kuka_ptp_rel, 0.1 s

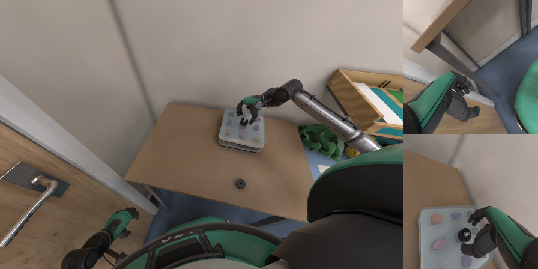R joints 6 62 -4 112 57 -62 6, 476 -348 923, 1 -3 -100, 96 27 0, 52, tips 15 13 125, 24 80 125, 7 80 125, -10 40 62, -21 39 56. L joints -36 32 -7 108 34 -27 -20, 245 238 644, 0 1 -100, -88 47 1, 40, tips 15 -19 125, 21 -74 125, 4 -74 125, -12 -75 122, -27 -77 109. Torso joints 302. Base. Camera 105 -23 1352, 60 -19 -78, -28 -96 2

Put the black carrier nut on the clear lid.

R: PTP_REL {A1 -3.78, A2 1.79, A3 3.40, A4 1.92, A5 4.79, A6 0.32, A7 -4.67}
R: GRIP(52.5)
R: SET_ring({ring_x 0.1, ring_y -0.4, ring_z 1.8})
